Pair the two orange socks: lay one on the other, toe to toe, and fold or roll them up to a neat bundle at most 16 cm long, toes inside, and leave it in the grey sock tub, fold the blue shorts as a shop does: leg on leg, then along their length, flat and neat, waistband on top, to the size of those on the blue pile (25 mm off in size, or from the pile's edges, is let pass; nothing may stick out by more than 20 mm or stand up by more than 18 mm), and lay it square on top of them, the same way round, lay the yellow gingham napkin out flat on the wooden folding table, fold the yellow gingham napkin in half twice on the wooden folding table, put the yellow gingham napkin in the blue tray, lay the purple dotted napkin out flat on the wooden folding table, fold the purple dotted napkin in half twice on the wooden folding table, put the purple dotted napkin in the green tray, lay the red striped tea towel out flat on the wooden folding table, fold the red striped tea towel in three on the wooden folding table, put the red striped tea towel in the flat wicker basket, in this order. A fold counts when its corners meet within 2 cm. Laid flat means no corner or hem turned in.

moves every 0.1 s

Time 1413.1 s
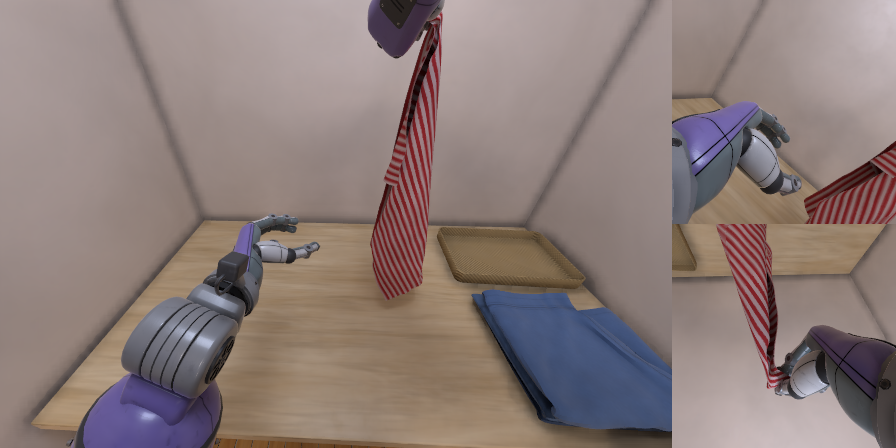C535 R530488357545483587449575542000t513539625i525546624m508549626r490543556e583485274 L485563329571530563564509424050t515486624i524421626m506421625r490460566e438608239 E500535

hold
hold
hold
hold
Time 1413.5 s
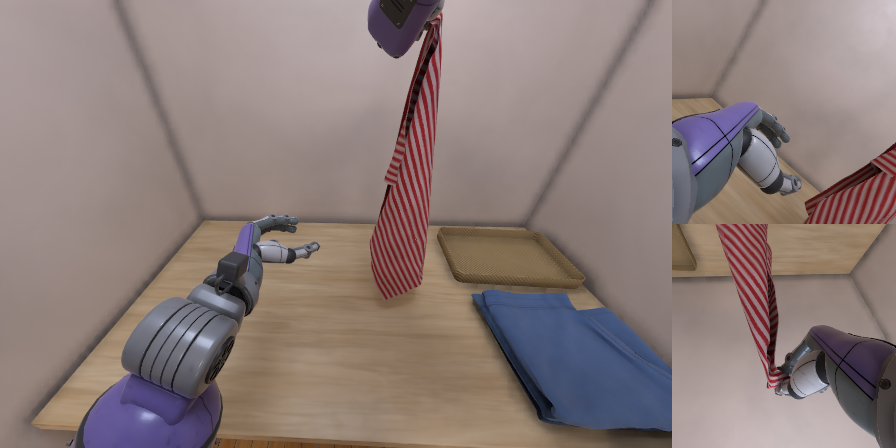C535 R530488357545483587449575542000t513539625i525546624m508549626r490543556e583485274 L485563329571530563564509424050t515486624i524421626m506421625r490460566e438608239 E500535

hold
hold
hold
hold
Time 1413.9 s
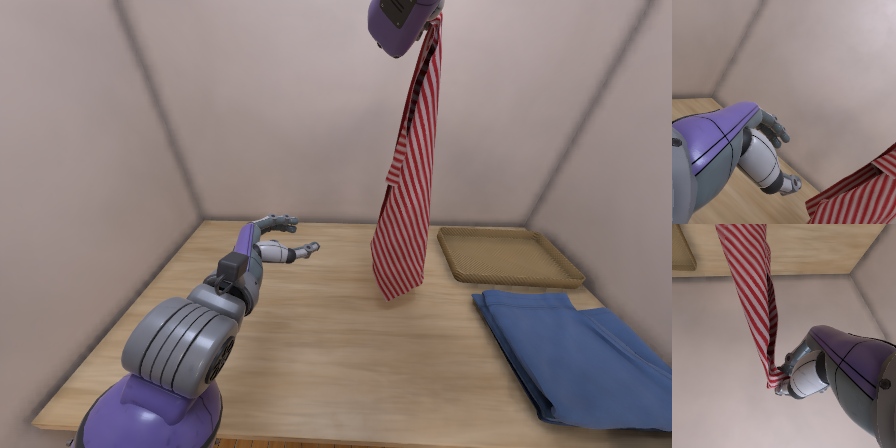C535 R530488357545483587449575542000t513539625i525546624m508549626r490543556e583485274 L485563329571530563564509424050t515486624i524421626m506421625r490460566e438608239 E500535

hold
hold
hold
hold
